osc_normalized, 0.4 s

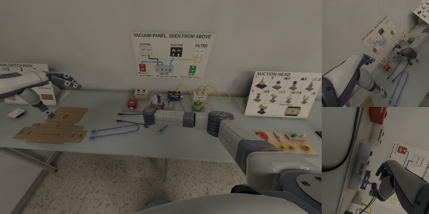R 666 -163 90, 39 -83 -40, 92 39 8, 12, tips 17 28 106, 17 66 108, 7 43 74, -10 40 65, -22 40 58. L 459 221 377, 26 -22 -94, -72 60 -35, 96, tips 15 12 123, 21 -106 124, 4 -106 125, -13 -107 122, -28 -104 102. Base. Head -13 46. Camera 129 -17 616, 68 -16 -72, -23 -97 0

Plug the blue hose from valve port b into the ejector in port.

[-0.227, 0.110, 0.087, 0.513, 0.250, 0.056, 0.74, 0.000, 0.000, 0.000, 0.000, 0.000, 0.000, 0.000, 0.000, 0.000, 0.000, 0.005, 0.001, 0.000, 0.000, 0.000, 0.000, 0.000, 0.000, 0.000, 0.000, 0.000, -1.00, 0.000, 0.000, 0.000, 0.000, 0.000, 0.000, 0.000, 0.000, 0.000, 0.000, 0.000, 0.000, 0.000, 0.000, 0.000, 0.000, 0.000, 0.000, 0.000, 0.000]
